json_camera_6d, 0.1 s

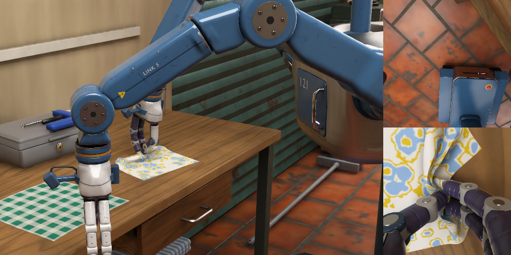R -132 53 1650, -16 89 43, -68 -41 61, 0, tips 0 -8 146, 12 4 148, -12 5 147. L -166 193 1066, -1 96 29, -22 -28 93, 126, tips 0 75 145, 12 -74 147, -12 -74 147. Camera 567, 1 -96 -29
{"right": {"position": [-0.132, 0.053, 1.650], "rotation": [-0.720, 0.190, -0.667, -0.675, -0.414, 0.610], "gripper": 0.000, "thumb": [0.000, -0.008, 0.146], "index": [0.012, 0.004, 0.148], "middle": [-0.012, 0.005, 0.147]}, "left": {"position": [-0.166, 0.193, 1.066], "rotation": [-0.975, 0.052, -0.216, -0.222, -0.285, 0.933], "gripper": 0.126, "thumb": [0.000, 0.075, 0.145], "index": [0.012, -0.074, 0.147], "middle": [-0.012, -0.074, 0.147]}}

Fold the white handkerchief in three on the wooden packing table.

{"right": {"position": [-0.124, 0.060, 1.643], "rotation": [-0.722, 0.192, -0.664, -0.659, -0.481, 0.578], "gripper": 0.000, "thumb": [0.000, 0.002, 0.142], "index": [0.012, -0.005, 0.144], "middle": [-0.012, -0.002, 0.144]}, "left": {"position": [-0.167, 0.193, 1.066], "rotation": [-0.975, 0.050, -0.216, -0.222, -0.285, 0.932], "gripper": 0.126, "thumb": [0.000, 0.075, 0.145], "index": [0.012, -0.074, 0.147], "middle": [-0.012, -0.074, 0.147]}}
